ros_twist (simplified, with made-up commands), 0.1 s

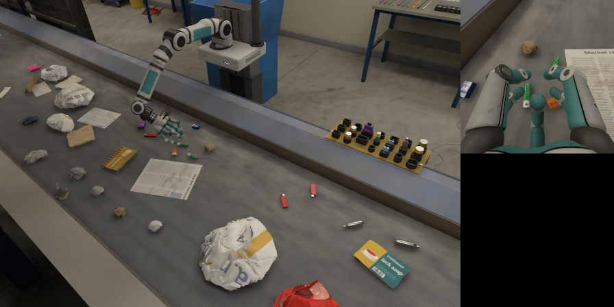R 661 183 92, -31 70 -64, 75 -23 -62, 40, tips 0 -31 147, 29 -9 147, 19 26 147, 13 -17 93, -31 -10 147. Base. Camera 1491 1367 1189, -54 -52 -66, -64 76 -8

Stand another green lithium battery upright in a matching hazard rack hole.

twist: {linear: {x: 0.000, y: -0.004, z: 0.000}, angular: {x: 0.00, y: 0.00, z: 0.00}}
gripper: {position: 0.041}
thumb: {thumb_x: 0.000, thumb_y: 0.000, thumb_z: 0.000}
index: {index_x: 0.000, index_y: 0.000, index_z: 0.000}
middle: {middle_x: 0.000, middle_y: 0.000, middle_z: 0.000}
ring: {ring_x: 0.000, ring_y: 0.000, ring_z: 0.000}
little: {little_x: 0.000, little_y: 0.000, little_z: 0.000}
cmd_vel: {linear: {x: 0.004, y: -0.160}, angular: {z: 0.01}}
